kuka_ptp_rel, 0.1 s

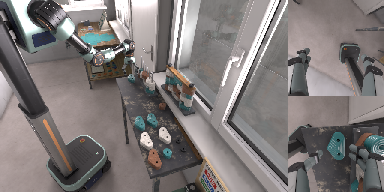R joints 29 -3 62 -3 -91 35, 569 -211 69, 0 0 -100, 83 -56 0, 68, tips 0 -43 145, 12 42 146, -12 42 147. L joints 5 23 112 25 -115 99, 424 327 176, 0 0 -100, 0 -100 0, 126, tips 0 75 145, 12 -74 147, -12 -74 147. Torso joints 945. Base. Camera -295 -1039 782, 61 49 -62, 62 -78 0

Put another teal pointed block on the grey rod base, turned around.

R: PTP_REL {A1 0.29, A2 -0.07, A3 -1.47, A4 -0.31, A5 0.89, A6 0.14}
R: GRIP(68.2)
